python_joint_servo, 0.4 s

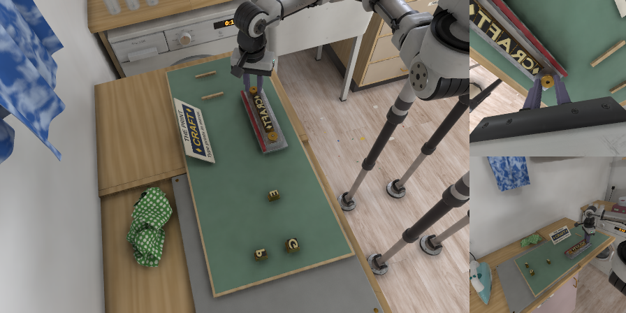R joints 97 91 -84 117 -86 94 -39, 582 -266 932, 1 0 -100, 86 -51 0, 25. Torso joints 634. Base. Camera 760 387 1624, -7 -53 -84, -96 26 -8
arm.servo_j([1.687, 1.592, -1.474, 2.047, -1.509, 1.641, -0.677])
arm.gripper.move(0.025)
torso.move(0.634)
base.move(0.000, 0.000, 0.000)

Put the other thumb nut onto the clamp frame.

arm.servo_j([1.686, 1.593, -1.476, 2.048, -1.508, 1.642, -0.673])
arm.gripper.move(0.040)
